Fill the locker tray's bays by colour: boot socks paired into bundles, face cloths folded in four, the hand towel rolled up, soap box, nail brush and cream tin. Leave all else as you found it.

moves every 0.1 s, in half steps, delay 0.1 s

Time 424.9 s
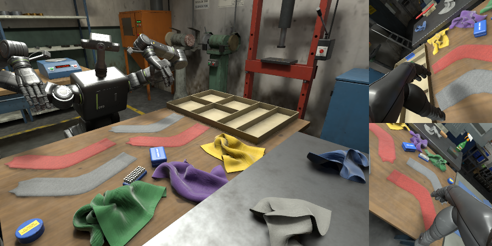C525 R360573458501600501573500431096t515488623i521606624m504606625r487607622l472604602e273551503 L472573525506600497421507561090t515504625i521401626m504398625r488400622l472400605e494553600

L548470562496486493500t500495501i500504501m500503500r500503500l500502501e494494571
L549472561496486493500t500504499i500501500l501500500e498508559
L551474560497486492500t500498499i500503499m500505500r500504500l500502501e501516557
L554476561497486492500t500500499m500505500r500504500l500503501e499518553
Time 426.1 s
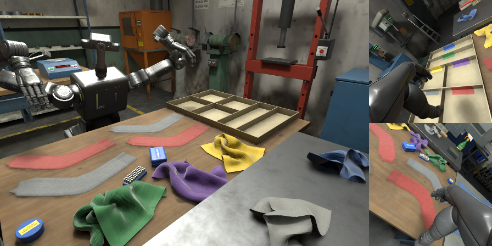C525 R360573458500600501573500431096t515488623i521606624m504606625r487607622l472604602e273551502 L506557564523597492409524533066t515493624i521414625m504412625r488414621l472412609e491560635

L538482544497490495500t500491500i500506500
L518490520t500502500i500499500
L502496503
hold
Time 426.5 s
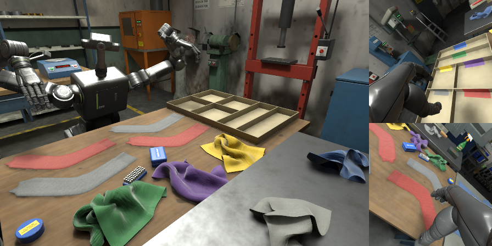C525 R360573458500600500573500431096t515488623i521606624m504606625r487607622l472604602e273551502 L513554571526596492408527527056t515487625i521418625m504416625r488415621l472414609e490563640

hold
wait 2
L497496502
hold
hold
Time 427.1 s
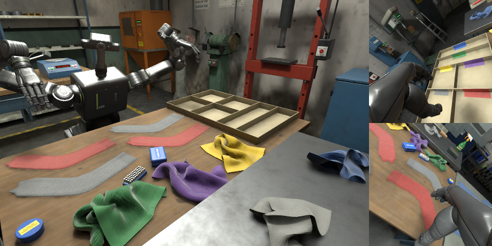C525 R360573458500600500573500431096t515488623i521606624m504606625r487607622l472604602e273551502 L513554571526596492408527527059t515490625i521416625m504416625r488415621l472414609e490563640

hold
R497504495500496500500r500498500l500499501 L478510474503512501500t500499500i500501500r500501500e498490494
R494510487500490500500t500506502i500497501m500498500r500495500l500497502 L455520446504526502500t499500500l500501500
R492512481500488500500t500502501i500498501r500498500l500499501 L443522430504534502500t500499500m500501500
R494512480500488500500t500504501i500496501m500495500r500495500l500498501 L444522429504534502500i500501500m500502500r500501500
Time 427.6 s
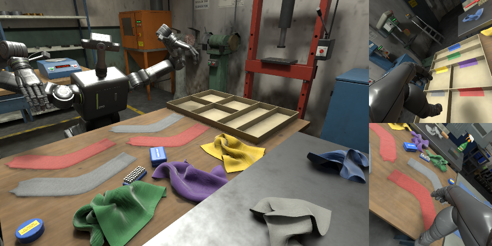C525 R360573458500600500574500433096t515488623i521606624m504606625r487605622l472604603e273553501 L510555567525596492409527533059t515490625i521416625m504416625r488416621l472414609e490562639

R494512483500488500500t500503500i500495500m500495500l500497502 L447522434504532502500t500496500i500503500m500501500
R494512483500488500500t500505500i500497500m500495500r500495500l500496502 L447524437502532503500t500499500i500501500m500502500r500502500l500501500
R494512483500488500500i500501499m500495500r500497500 L445522433502534503500t500497500i500502500m500501500e508490471
R494512483500488500500i500501498m500495500r500496500l500497501 L446520432502534503500t500501500i500500501m499500500e505486468
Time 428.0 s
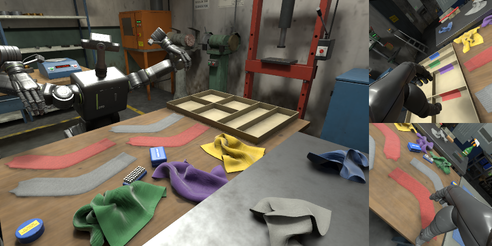C525 R359577453500600501580500440089t515493624i521596627m504600625r488599622l472599605e272557497 L497561551521597489421524557055t515487625i521419625m504417625r488417622l472415609e492561632

R492512484499488498500i500499498m500496500 L446520432504534502500m500501500
R492512484497488499500t500501499i500496498m500495500r500495500l500499500 L446522432504532502500t500501500m500501500r500501500l500501500
R492512484498488501500t500505500i500499499l500498501 L446524432502532503500t500499500i500501500
R492514484500488500500i500499500m500499500r500495500l500496502 L447524434502532503500t500500499i500500499r500501500
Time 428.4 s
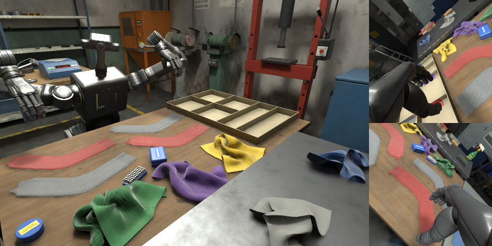C525 R357579449501600501585500447083t515496624i521594626m504595625r488596622l472596606e272562493 L487566537517598487435521573055t515488625i521419626m504418625r488418622l472416609e494558623

R494514483500488500500t500516501i500494501m500496500 L447522434502534503500t500495500i500502500m500501500
R495512484500488500500t500504500i500495500m500495500r500496500l501495502 L449520433502534503500t500499500i500501500m500502500r500501500l500501500e504496447
R495510484500488500500t500503500i500496500r500497500 L449520433502532503500t500496500i500503500
R496510486500488500500t500501499i500497499m500495500r500495500l500495501 L447522434504532502500t500501500i500501500m500501500r500501500l500501500
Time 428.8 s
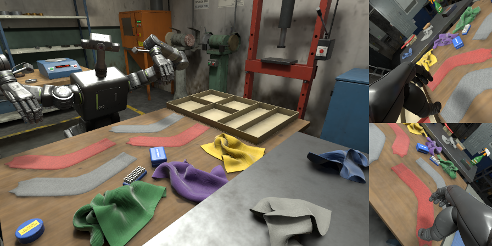C525 R356583445500600500590500456066t515508625i521589626m504590625r488590622l472592608e272566490 L474571521511599487456517588050t515485624i521420626m504419625r488419622l472417609e495557612

R495510484500488500500t500501500i500499500m500499500 L447522434504534502500m500501500
R493512485500488500500t500510500i500495500m500497500r500495500l500496500 L447524434502534503500t500501500m500501500r500502500l500501500
R494510487498490501500t500503500m500496500 L449522436502532503500i500501500e495506434
R495510489498490501500t500505500m500498500r500496500l500497500 L447520437502532503500l500502500e491506432
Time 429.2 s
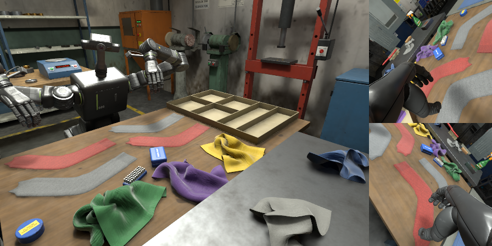C525 R355586442501600501593500463063t515508625i521587625m504586625r488585622l472587609e272569488 L465576508507599488476513596050t515485624i521421626m504421625r488420622l472418609e496558598

R494510487500488500500t501514498i500491499m500494499r500497500l500497500 L449518436502532503500t500495500i500503500m500501500e490510430
R495512484500488500500t500503500i500496500m500496500r500496500l500496500 L450522435502532503500t500499500i500501500r500501500e487518425
R495512482500488500500i500496500m500495500r500497500l500497500 L447522434502532503500t500495500i500503500m500502500e483516425
R495514484500488500500t499499500i500499500m500499500 L446524435504532502500t500501500i500499500m500501500e479520423
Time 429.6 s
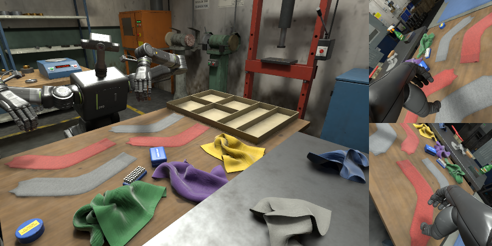C525 R354589438500600501596500472043t516521624i521577625m504580625r488580622l473582609e273570486 L452581491501599490502510599045t515483624i521423626m504422625r488421622l472420609e493560583

R495514484500488500500t500498500i500499500m500498500r500499500 L445528438503532501500i500499500e474520424
R496516486500490500500t500499500 L443532442503530501500e470516429
R496518486500490500500 L443534446502528499500e468518433
R496520486497490499500 L443536449503526498500
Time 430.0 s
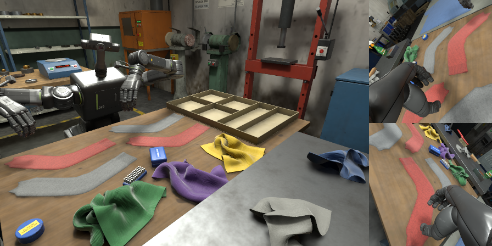C525 R353592434500600501598500480045t515517624i521577625m504578625r488578622l472580609e274572483 L440588478498600493524507597046t515483624i521423626m504423625r488422622l472420609e488563567

R496520483497490499500 L443534449503526498500
R496520483500490500500 L442534447503528498500
R495520484500490500500 L443534449503528498500
R493522485500490500500 L442536452503526498500e445520438
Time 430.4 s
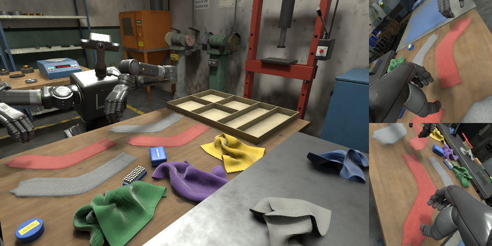C525 R352597430500600501599500487046t515517624i521577625m504578625r488578622l472580609e275574481 L428595466499600497543503590046t515483624i521422626m504423625r488422622l472420609e480568553

R494526487500490500500 L446538457502526499500e447510448
R496534491500490500500 L452544462502526499500e449500459
R497546495 L468554473502516499500e465504472
R496552498498498501500 L481558486e482514483
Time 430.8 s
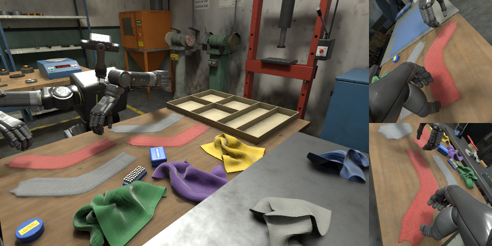C525 R351604427500600501600500494046t515517624i521577625m504578625r488578622l472580609e275575480 L417604456500600500560500580046t515483624i521422626m504423625r488422622l472420609e469571542

R498538501 L492540495
L497510499498500501500
R499498503
hold
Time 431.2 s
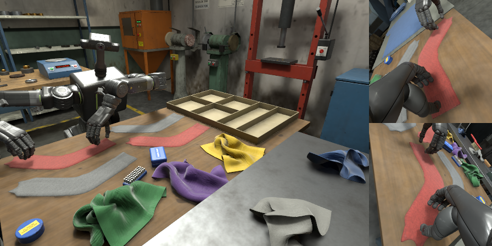C525 R350612426500600501600500495046t515517624i521577625m504578625r488578622l472580609e275575481 L414613453500600500562500578046t515483624i521422626m504423625r488422622l472420609e467573540

hold
L501498504
R501496504
R501494504
hold
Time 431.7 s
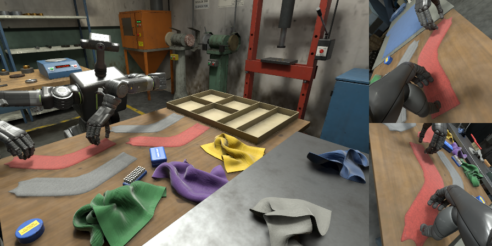C525 R350611426500600501600500495046t515517624i521577625m504578625r488578622l472580609e275575481 L414613454500600500562500578046t515483624i521422626m504423625r488422622l472420609e467573540

hold
hold
R501504504 L501504502
R501510504 L501508502
R499514503 L501512502
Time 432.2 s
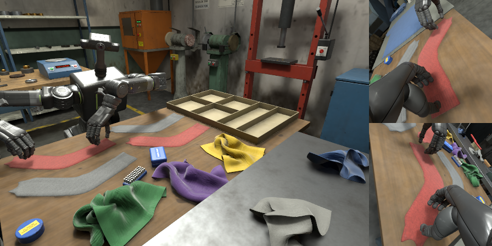C525 R350611426500600500600500495046t515517624i521577625m504578625r488578622l472580609e275575481 L414613454500600500562500578046t515483624i521422626m504423625r488422622l472420609e467573540

R501514502 L499510503
R501514502 L499510503
R498514501 L499510503
R499512503 L499512503
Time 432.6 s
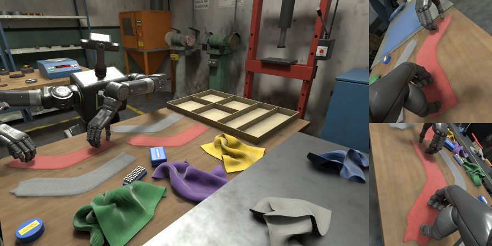C525 R350615426500600501600500495046t515517624i521577625m504578625r488578622l472580609e274575481 L414616454500600500562500578046t515483624i521422626m504423625r488422622l472420609e467575540

R501512504 L499512503
hold
hold
L501502502
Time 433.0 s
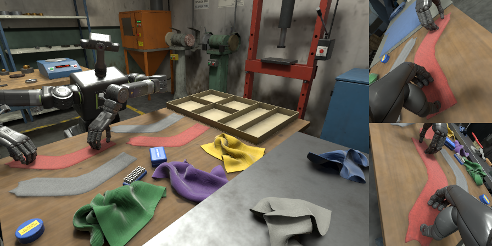C525 R350617426500600500600500495045t515516624i521577625m504577625r488578622l472580609e274574482 L414618454500600500562500578046t515483624i521422626m504423625r488422622l472420609e468576540

Ri501501500
hold
Rm500500501 Li500501499
R501504502 L501502502t500501500
R501506502t500502500i500498500m500498500r500497500l500498500 L501504502t500498500i500504500m500503500r500503500l500503500
Rt501505500m500499500r500494500l500494500 Lt500495500i500502500m500501500r500506500l500506500
Rt501515498i500494500m500497500 Lt501486498i500506500m500503500
Rt502524495i500489499m500494499 Lt502477495i500511498m500505499r500504500l500504500
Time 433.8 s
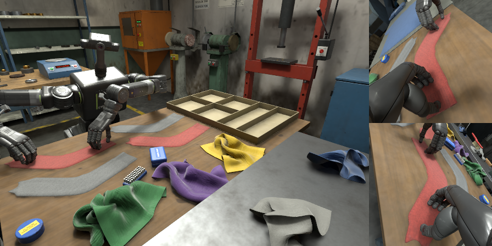C525 R350617426500600500600500495045t515517624i521576625m504577625r488576622l472578609e274574482 L414618453499600500562500578044t515483624i521425625m504424625r488425622l472423609e468576540

Rt502527493i499486498m500492499r500497500l500497500 L501504502t502476494i500513498m500507499r500503500l500503500
Rt502520493i499486497m500491498r500495500l500495500 Lt501481494i500513497m500508498r500504500l500504500
Rt500508498i500491498m500493499r500494500l500494500 Lt500493499i500507499m500506500r500506500l501506500
Rt500501501i500494499m500495500r500494500l500494500 Lt500497500i500506499m500505500r500506500l501506500
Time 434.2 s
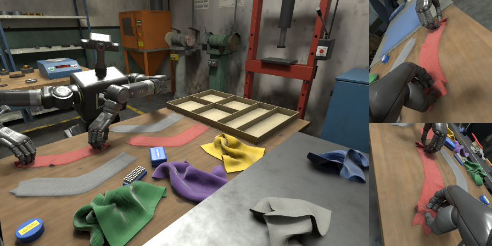C525 R351618426501600500600499495007t517544618i520564623m504569624r488571622l472572609e274575482 L414619453499600500562501578010t517458619i521436624m504431624r488430622l472428609e468577540

Rt499497503i500497500m500497501r500495500l500495500 Lt500501502m500504501r500506500l500505500
Rt500504499i500493499m500495500r500495500l500496500 Lt500495499i500507499m500505500r500505500l500504500
Rr500496500l500496500 L502502503l500504500
Rt501512495i500490498m500494499r500496500l500496500 Lt501488495i499511497m500506499r500503500l500504500
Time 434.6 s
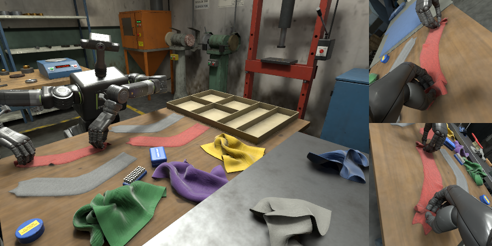C525 R351618426501600500600499495003t517544620i521560623m504564624r488564622l472566609e274575482 L414619453499600500562501578004t517456620i521439623m504436624r488437622l472434609e468577540

Rt501512495i500490497m500495499 Li499511497m500506499r500503500l500504500
Rt501514494i499489497m500494499r500497500l500497500 Lt502486494i499512496m500506499
Rt502515493i499488496r500497500 Lt502485493i500514496r500503500l500502500
Ri499487496m500494498l501498500 Lt502484492m500505498r500503500l500502500
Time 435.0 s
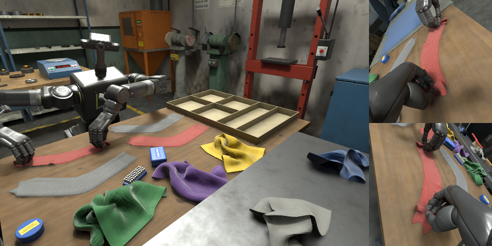C525 R351618426501600500600499495000t517546620i521560624m504561624r488560622l472561609e274574482 L414619453499600500562501578000t516455620i521440624m504441624r488441622l472439609e468577540

Rt502516493m500494498r500498500l501498500 Lt502484492i499515495m500505498l500502500
Rt502516492i500486495m500493498r500498500 Lt502484492i499515494m500506498r500503500l500502500
Rt502517492l500498500 Lt502483492i499516494l500502500
Ri500485495m500493498r500498500
Rl500498500 Lm501506498
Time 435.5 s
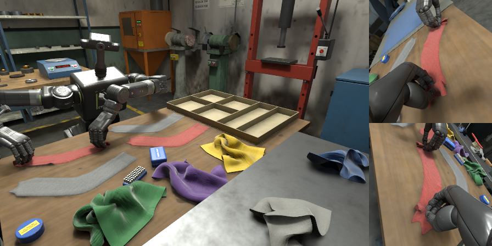C525 R351618426501600500600499495000t517546620i521560624m504559624r488557622l473559609e274575482 L414619453499600500562501578000t516454620i521440625m504442624r488444622l472442609e468577540

Rt502518492i499484495r500498500 Lr500501500l500501500
Rt502518491i499484494m501494497 Li498517494
Rt502519491m501494498r500498500l500499500 Lt502482491m500507497
Ri499483494m501493498l500498500 Ll500501500
Lr500501500
R501498504500498500500t502520490m500493497r500499499 L501496502499500498500
R505480504497498499500i499482493m500493497r500498499l500499500 L497478499495500496500i499517493
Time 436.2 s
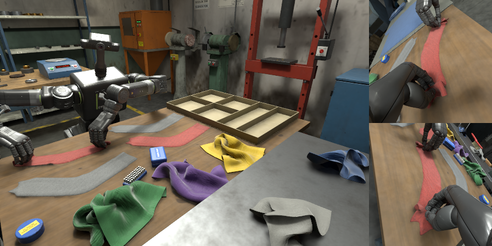C525 R351617426501600500600499495000t517546621i521559625m504556625r488554622l473555609e274575482 L414618453499600500562501578000t516454620i521440625m504443624r488446622l472444609e468577540

R509460503492500498500m500493497 L493458497492500495500
R509446503491500497500t502519490l500499500 L491446497491500494500t503481491i499518493e487466499
R510446505491500497500m501494497 L492446498491500494500e486464500
R516450506492500498500 L497452499491500497500l500501500e491472501
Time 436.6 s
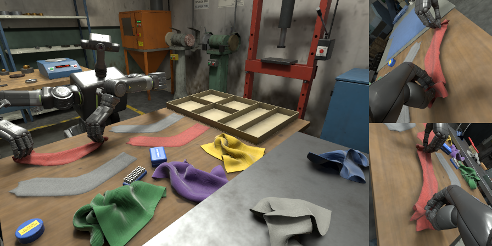C525 R352611426502600496600498496000t517548620i523559626m504554624r488552621l472554609e274575482 L413612452502600495562502578000t516454620i520440625m504443624r488446622l472444609e467572540

R524456508492500498500 L507456503491500497500m501507497r500501500
R534464511491498497500 L520466509491500497500t503481490
R543468518491500497500 L532468513491500497500i500519493e520478523
R549472521492500495500 L543472518491500497500m500508497e527482527
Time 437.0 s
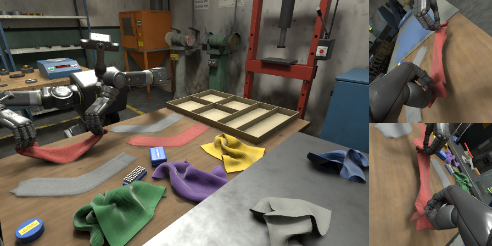C525 R358601427505599489600495497000t517548620i523559626m505555624r488552621l472554609e275575480 L416602452505599488562506578000t516454621i520440626m504443625r488447622l472445609e467567542

R550474522492500495500 L547474522492500495500e530486531
R550474522491500497500 L547478522492500495500t502480490r500501500l500501500
R549472521490500495500 L547474522491500497500
R550476522491500494500 L549476523491500497500
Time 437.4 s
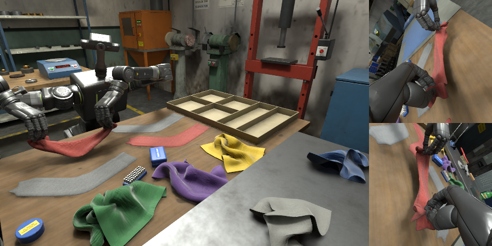C525 R369596431507598483600492497000t517548620i523559626m505555624r488552621l472554609e278577476 L425597455508598482562509578000t516454621i522441626m504444625r488447622l472446609e474564549

R552478521492500495500 L547478522493500497500
R552480521491500497500 L548480519493500497500
R556484521491500497500 L552486518492500495500
R559488521493500497500 L558490520493500497500e528508532
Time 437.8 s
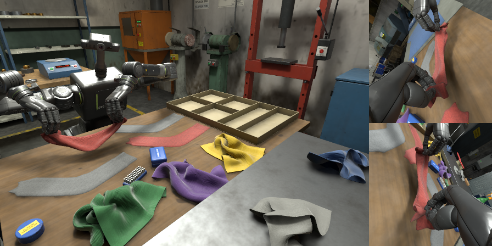C525 R379592435510597476599489497000t517548620i523559626m505555624r488552621l472554609e284582468 L436593459511597476563512577000t516454621i522441626m504444625r488448622l472446609e480564556

R562492522496500498500 L560494518494500499500e525506531
R562496519494500499500 L561496517496500498500
R564498518494500499500 L562496519496500498500
R564500518494500499500 L564498518496500498500
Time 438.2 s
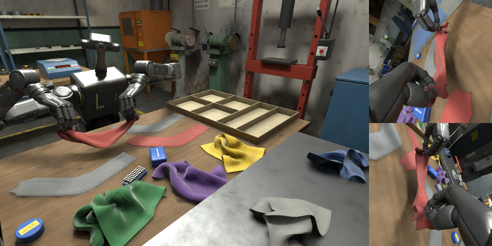C525 R392591439512596473599487498000t517548620i523559626m505555624r488552621l472554609e298592456 L449592462513595472563514577000t516454621i522441626m504444625r488448622l472446609e486565563

R563500516496500498500 L566500517496500498500
R566500517495500496500 L565500515496500498500
R566500517493500497500 L563500516496500498500
R564500518 L564498518494500499500t502480490e516514525
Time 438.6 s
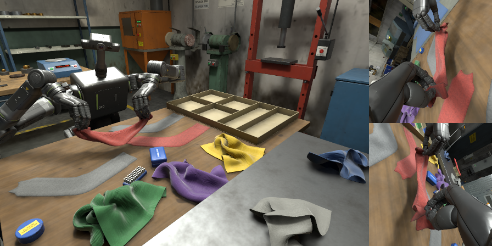C525 R406591441513594470599486498000t517548620i523559626m505555624r488552621l472554609e314597448 L462592465514594470563515576000t516454621i522441626m504444625r488448622l472446609e491569569

R564498518496500498500 L565498520494500499500e516514528
R562500519496500498500 L566500521496500498500e515516526
R562500519493500497500 L566500521496500498500i497519492m501508496r500501500e514518525
R564500518 L564500518496500498500e511518521
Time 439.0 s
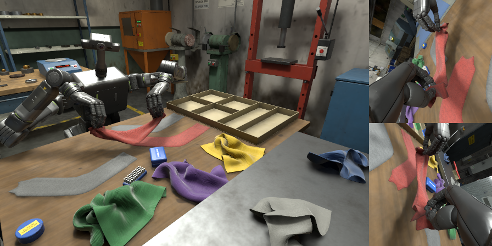C525 R420592445514593467599485498000t517548620i523559626m505555624r488552621l472554609e329598445 L476592469515593467563517576000t516454621i522440626m504444625r488448622l472446609e494572575

R565498520496500498500 L561498517496500498500e509516518
R564498518496498498500e561496498 L563502516495500496500t503480490e508516516
R564498518493498497500 L565502515e506516513
R564500518493500497500 L566500517494500499500e506514513
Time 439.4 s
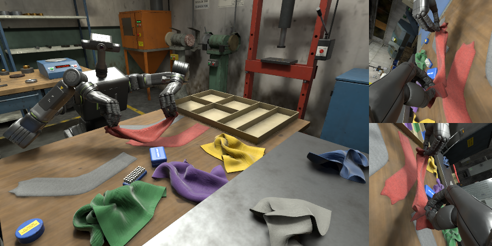C525 R434592448515592464599483500000t517549620i523559626m505555624r488552621l472554609e343598443 L490593472517592463564518575000t515454621i519440626m504444625r488449622l472446609e497575579

R561504517496500498500 L561502517494500499500
R562500515495500496500 L562500519496500498500
R560500516495500496500 L562498519496500498500
R561502517496500498500 L561498517496500498500
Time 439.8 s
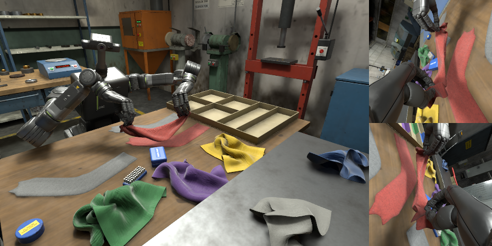C525 R447593451517591461598482500000t517549620i523559626m505555624r488552621l472554609e355598444 L504593475517590461564520574000t515453621i519440626m504444625r488449622l472446609e498578582

R562500519494500499500 L561500517495500496500
R562500519493500497500 L563498516
R551498517 L555498514496498498500
R527498509 L526498507
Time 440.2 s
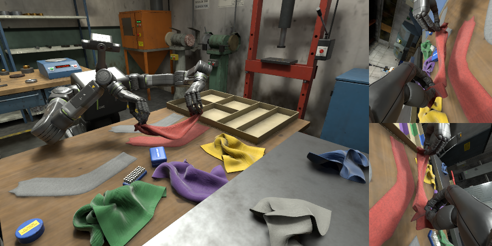C525 R461593454518589458598481501000t517549620i523559626m505555624r488552621l472554609e367597447 L517593478519589458564521573000t515453621i519440626m504444625r488449622l472446609e498580582

hold
R497498499499500498500 L496496501
hold
R498498501
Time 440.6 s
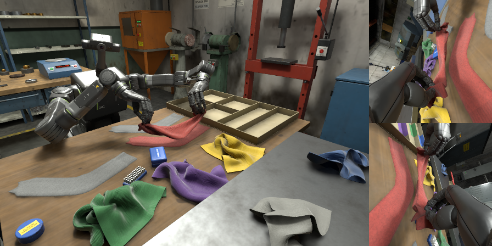C525 R463593455518589458598480501000t517549620i523559626m505555624r488552621l472554609e370597448 L519593478519588457564522574000t515453621i519440626m504444625r488449622l472446609e498580582

hold
hold
hold
R496498501
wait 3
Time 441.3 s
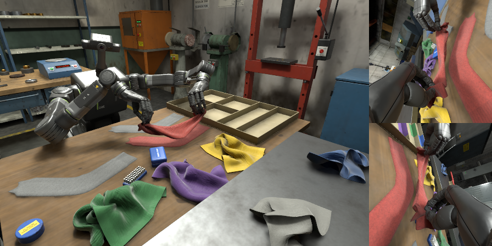C525 R463593455518589458598480501000t517549620i523559626m505555624r488552621l472554609e370597448 L519594478519588457564522574000t515453621i519440626m504444625r488449622l472446609e498580582

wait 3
R498496501
R498500501 L498500501
R498510501504500502500 L498512501504502502500
R498524501507500503500 L497526499507502503500
R501530502509500503500 L496532498508500505500
R499532503509500503500 L497532499508500505500e497504488
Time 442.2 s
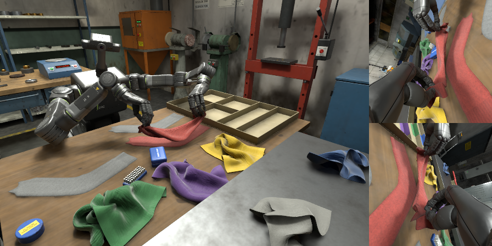C525 R463597455517590460598481500000t517549620i523559626m505555624r488552621l472554609e370598448 L519598478518590460564520574000t515453621i519440626m504444625r488449622l472446609e498581581

R499528503509500503500 L497528502508500505500
R499526506509500503500 L496526505509500503500
R498524508512500504500 L494526506513500506500
R495522510516500506500 L494524509516500506500
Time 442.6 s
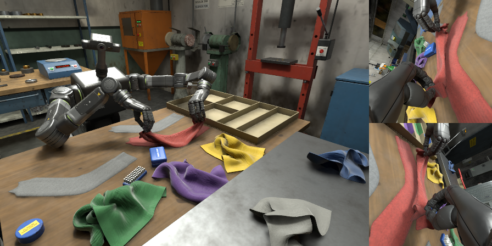C525 R463603455515593466599484499000t517549620i523559626m505555624r488552621l472554609e369602448 L519603479515592465564518575000t515454621i519440626m504444625r488449622l472446609e498582580

R493522512517500508500 L490524511517500508500
R493520512517500508500 L493522514517500508500
R494520513519500507500 L493520514517500508500
R494518513519500507500e501506502 L493518514517500508500
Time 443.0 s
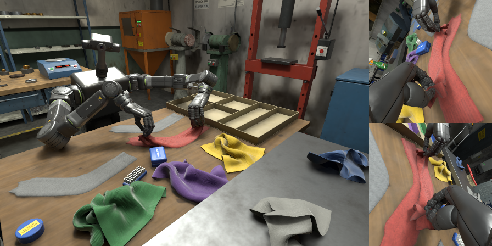C525 R462608458510597477599489497000t517549620i523559626m505555624r488552621l472554609e369604449 L518609481509597476563513577000t515453621i519440626m504444625r488449622l472446609e497582577

R494520513520500509500 L491516515520500509500
R493524512521500510500 L491518515522500507500
R493522514523500509500 L489514512522500507500
R497498499500500500500 L496498501500500500500
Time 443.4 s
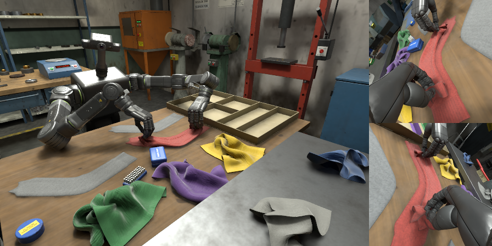C525 R461611461504600492600496496000t517549620i523559626m505555624r488552621l472554609e369605449 L516614485503600492563505578000t515454621i519440626m504444625r488449622l472446609e495582572

hold
R499498496496500498500
hold
hold
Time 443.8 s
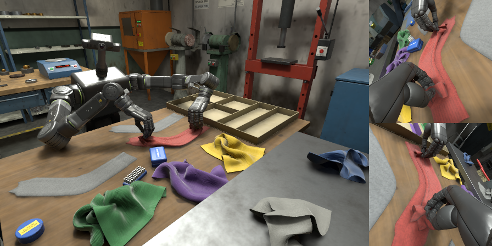C525 R461611461505599490600494496000t517549620i523559626m505555624r488552621l472554609e369605449 L516614485503599490563506578000t515453621i519440626m504444625r488449622l472446609e495582572

R497498499 L497492499
Re499494498
R497500499e494488494
Re491482494
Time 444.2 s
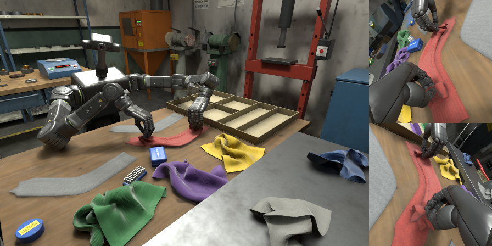C525 R461611461505599491600495496000t517549620i523559626m505555624r488552621l472554609e369605449 L516614485503599490563506578000t515453621i519440626m504444625r488449622l472446609e495582572

hold
hold
hold
hold
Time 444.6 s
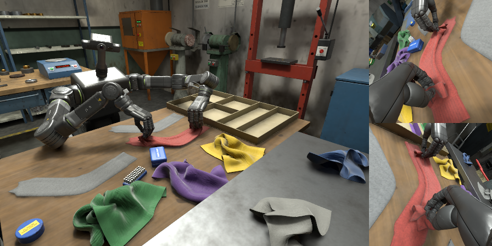C525 R461611461505599491600494496000t517549620i523559626m505555624r488552621l472554609e368602448 L516613485503599490563506578000t515453621i519440626m504444625r488449622l472446609e495582573

R498498501
hold
Re496490498
Re485468491
Re478450488
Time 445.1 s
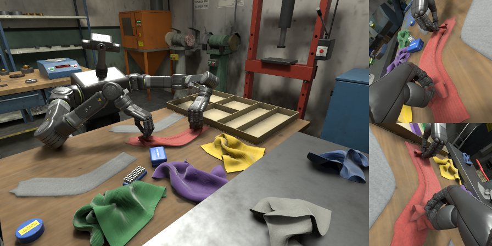C525 R461610461505599491600495496000t517549620i523559626m505555624r488552621l472554609e368602448 L516614485503599490563506578000t515453621i519440626m504444625r488449622l472446609e495582573

Re475444488
Re477444491
Re480444494
Re482442498
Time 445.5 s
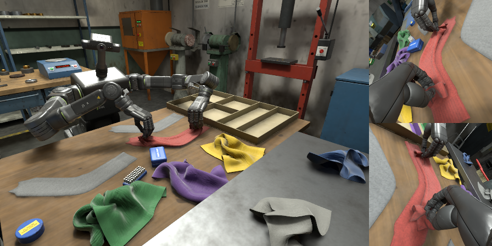C525 R461611460505599490600495496000t517549620i523559626m505555624r488552621l472554609e363590445 L516614485503599490563506578000t515453621i519440626m504444625r488449622l472446609e495582572

Re484440501
Re488446503
Re490444507
Re494448509
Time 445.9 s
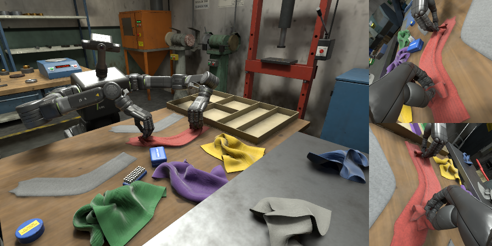C525 R461610460505599490600495496000t517549620i523559626m505555624r488552621l472554609e359577445 L516614485503599490563506578000t515453621i519440626m504444625r488449622l472446609e495582573

hold
hold
hold
hold
